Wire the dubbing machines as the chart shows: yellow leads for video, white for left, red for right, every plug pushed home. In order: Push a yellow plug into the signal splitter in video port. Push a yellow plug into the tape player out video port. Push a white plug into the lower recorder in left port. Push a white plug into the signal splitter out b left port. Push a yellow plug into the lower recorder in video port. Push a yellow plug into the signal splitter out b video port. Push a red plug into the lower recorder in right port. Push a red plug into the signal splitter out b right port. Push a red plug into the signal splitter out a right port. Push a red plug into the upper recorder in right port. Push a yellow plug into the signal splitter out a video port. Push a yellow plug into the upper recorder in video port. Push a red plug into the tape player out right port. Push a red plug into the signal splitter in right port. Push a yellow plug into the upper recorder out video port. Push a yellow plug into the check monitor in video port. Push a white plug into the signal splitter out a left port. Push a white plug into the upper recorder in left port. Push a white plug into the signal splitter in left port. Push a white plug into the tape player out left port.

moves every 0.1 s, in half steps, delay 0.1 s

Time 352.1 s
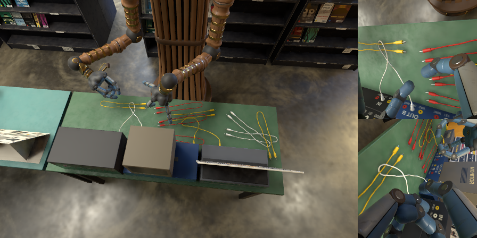C566 R400781416575550456484449415000t500517653i517500679m500476611r483500679e423761518 L461789404467594508576522561025t500523663i646500658m500478662r356500659e545759476

R495496506500498496500t500502499 L503504508502496496500e485500513
R495496506t500502500 L502502505499496497500
R495498506499498497500t500502500 L500498500499496497500e485500508
R496498507499498497500t500502498e495502488 L498496499500496500500
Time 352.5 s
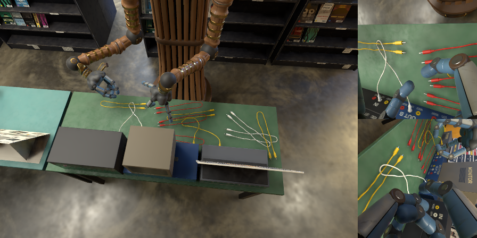C566 R398781417576548456483450415000t500516655i517500679m500476611r483500679e423761515 L461790405468594508574520564025t500523663i646500658m500478662r356500659e542759479

R496498507500498496500t500504495e487500498 L496498503501496498500e481500506
R496498509502498496500t500504494e486498502
R494498508499498497500t500504495e484498501 L499500506501498498500e484498510
R494498508499498497500e481498502 L500502504501496498500
